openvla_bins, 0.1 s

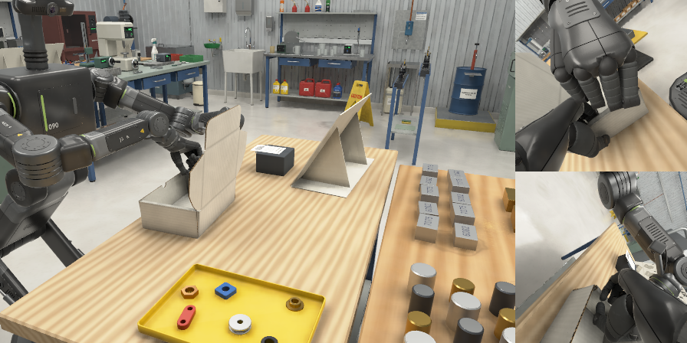R -205 10 1257, 33 91 26, 33 -37 87, 0, tips 18 37 107, 19 54 105, 6 44 74, -10 40 66, -21 39 59. L -138 52 1265, 0 93 36, 34 -34 88, 6, tips 15 -35 124, 21 -56 125, 4 -56 125, -12 -56 121, -27 -57 109. Base. Camera 538, 1 -93 -36

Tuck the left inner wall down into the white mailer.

128 126 126 128 128 128 1 128 128 128 128 129 128 128 128 128 128 128 128 128 128 128 128 128 128 128 128 128 0 128 130 129 128 126 129 128 128 128 128 128 128 128 128 128 128 128 128
